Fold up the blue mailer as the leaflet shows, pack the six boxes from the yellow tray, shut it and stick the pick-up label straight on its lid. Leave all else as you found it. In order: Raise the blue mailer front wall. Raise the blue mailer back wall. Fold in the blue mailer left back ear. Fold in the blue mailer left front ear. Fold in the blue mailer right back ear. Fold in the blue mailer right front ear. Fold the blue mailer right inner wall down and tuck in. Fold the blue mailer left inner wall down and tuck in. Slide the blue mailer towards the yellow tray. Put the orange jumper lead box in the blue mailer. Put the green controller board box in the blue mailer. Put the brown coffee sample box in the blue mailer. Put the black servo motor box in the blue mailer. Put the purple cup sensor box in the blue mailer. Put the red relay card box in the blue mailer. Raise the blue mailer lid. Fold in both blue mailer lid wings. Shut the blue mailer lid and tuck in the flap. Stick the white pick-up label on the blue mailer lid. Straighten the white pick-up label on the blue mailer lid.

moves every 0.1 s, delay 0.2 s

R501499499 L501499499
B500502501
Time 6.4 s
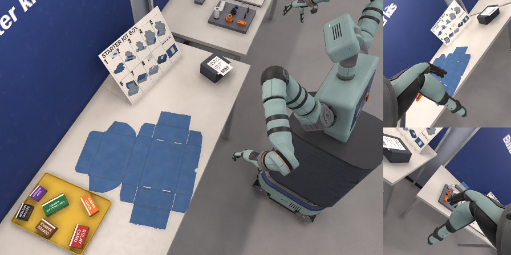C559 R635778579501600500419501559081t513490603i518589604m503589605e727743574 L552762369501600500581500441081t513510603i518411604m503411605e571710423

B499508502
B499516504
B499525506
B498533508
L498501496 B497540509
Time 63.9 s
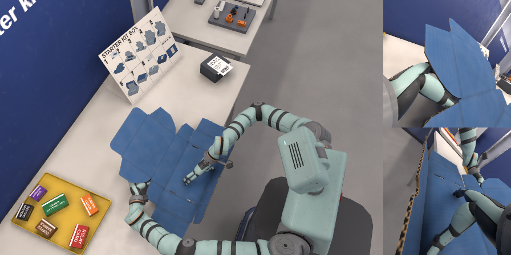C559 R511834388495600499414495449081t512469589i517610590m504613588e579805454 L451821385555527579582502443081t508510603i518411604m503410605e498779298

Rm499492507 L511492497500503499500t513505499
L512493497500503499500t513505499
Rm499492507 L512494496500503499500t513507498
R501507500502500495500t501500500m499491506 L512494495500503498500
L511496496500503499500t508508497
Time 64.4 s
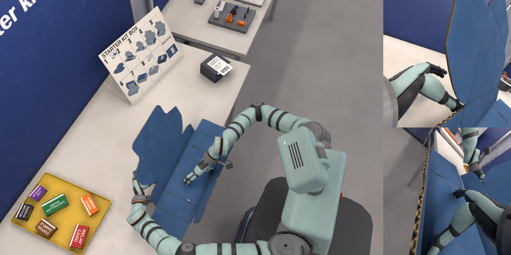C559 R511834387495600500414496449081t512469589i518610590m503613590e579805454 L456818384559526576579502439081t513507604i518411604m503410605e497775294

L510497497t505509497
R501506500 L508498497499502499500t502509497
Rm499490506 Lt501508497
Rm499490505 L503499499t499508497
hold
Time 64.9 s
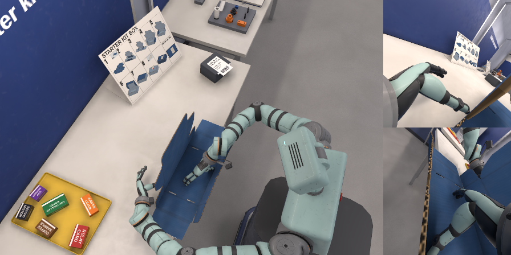C559 R511834387498600501414498449081t513468588i518610590m503612591e578805454 L461816382562525574576501436081t520510604i518411604m503410605e497773290

Rt501501501 Lt496506497
Rm499490505 Lt495506497
Rm499489505 Lt494505498
Lt496505498
Lt496504498
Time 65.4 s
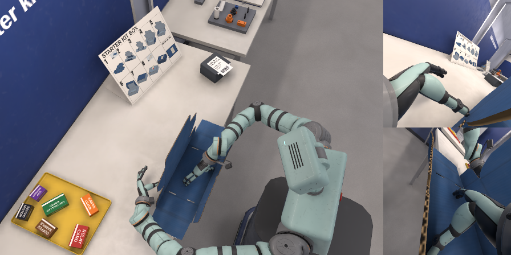C559 R511834387498600501414499449081t513468588i518610590m503612590e578804454 L461816382563525574576500435081t517512603i518411604m503410605e497773290

Rt501501502m500489506 L502499500500501501500t495504498
Rm500488506 L504497500500502502500t494503498
L507497499498504504500
L509498498497505505500
L510499498496505507500t496503499
L510499499495505509500e500489503
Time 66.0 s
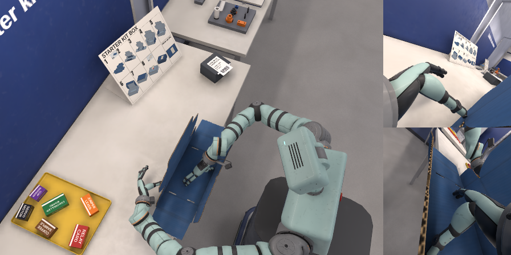C559 R511834387498600501414499449081t513468589i518610590m503612590e578804454 L463815382564528571574502433081t513512603i518411604m503410605e497771290

Rm500487506 L511499499495506509500
L511499500496506509500
L511501500496506509500t499503499
L511501500496506508500
L511501500496506508500
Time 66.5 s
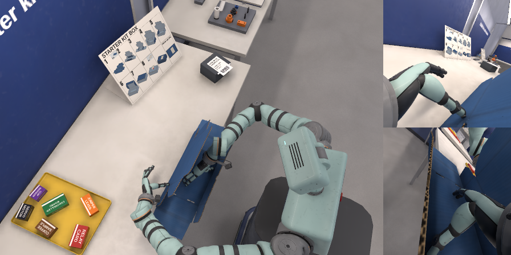C559 R511834387498600501414499449081t513468589i518610590m503612590e578804454 L468816381566543562566507425081t511511603i518411604m503410605e497765289

Rm500486506 L510501500496506509500
L510503500496506508500t500503499
Rt501502502 L510504500497505507500
L509504500
L507504499
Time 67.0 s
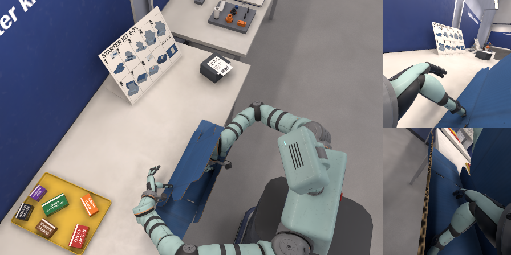C559 R511834387498600501414499449081t513468589i518610590m503611590e578804454 L472817380564557552557510418081t512510603i518411604m503410605e498761290

hold
Rm499486507 Lt499505498
hold
Lt499506498
hold
L503502501
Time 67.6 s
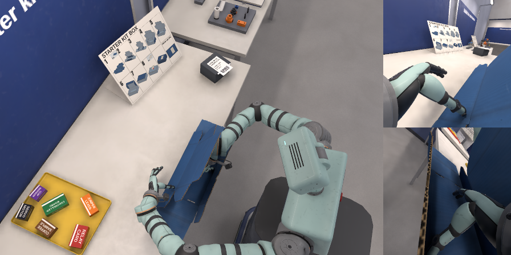C559 R511834387498600501414499449081t513468588i518610590m504611590e578804454 L475818380564561547553510416081t513509604i518411604m503410605e498760290

L504503500t499507497
L505504500501499501500
L505505499
L506505499t498507497
L506506499
Rm497486507
